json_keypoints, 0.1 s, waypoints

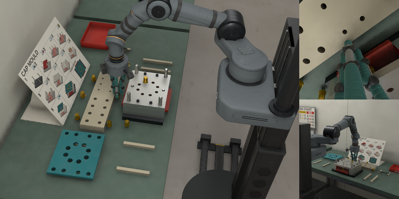R 580 -93 41, 0 0 -100, 9 -100 0, 18. Base. Camera 275 1214 1304, 9 -71 -70, -99 -16 4
{"arm": {"points": [580.8, -92.7, 160.8, 578.7, -74.2, 40.8, 582.1, -111.7, 40.8]}, "base": [0.0, 0.0, 0.000]}

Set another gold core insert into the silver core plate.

{"arm": {"points": [580.5, -92.3, 162.8, 579.4, -82.9, 42.8, 581.3, -102.9, 42.8]}, "base": [0.0, 0.2, 0.000]}
